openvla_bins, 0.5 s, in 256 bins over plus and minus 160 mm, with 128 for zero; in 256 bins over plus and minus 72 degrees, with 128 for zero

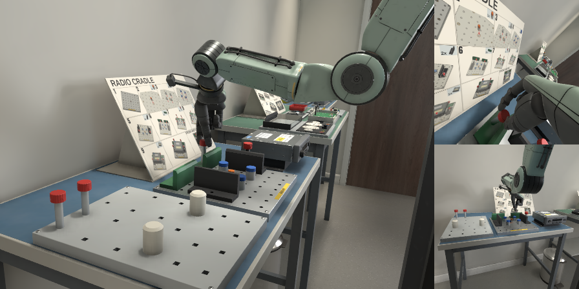R -37 -15 1022, -4 97 25, 7 -25 97, 0, tips 5 43 149, 34 68 150, 8 54 84, -13 51 74. Base. Camera 1157, 5 -97 -24

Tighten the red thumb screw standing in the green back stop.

128 128 128 128 128 128 0 132 129 125 124 129 127 128 128 128 128 128 128 128 128 128
